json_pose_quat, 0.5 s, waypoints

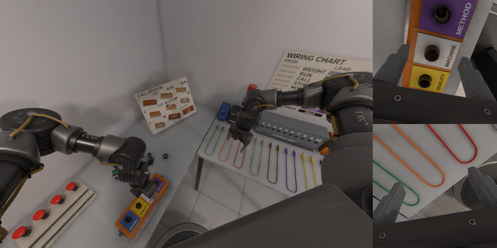R 452 -410 871, 0 0 -100, -97 -25 0, 89. L 354 89 841, 0 1 -100, -74 -68 -1, 70. Base. Camera 128 -24 1457, 67 -20 -71, -29 -96 0
{"right": {"position": [0.452, -0.410, 0.871], "rotation": [0.002, 0.792, -0.610, -0.002], "gripper": 0.089}, "left": {"position": [0.354, 0.089, 0.841], "rotation": [0.003, -0.916, 0.402, 0.000], "gripper": 0.070}, "base": [0.000, 0.000, 0.000]}

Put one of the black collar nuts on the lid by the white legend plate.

{"left": {"position": [0.455, 0.102, 0.857], "rotation": [0.004, -0.985, 0.171, 0.001]}}
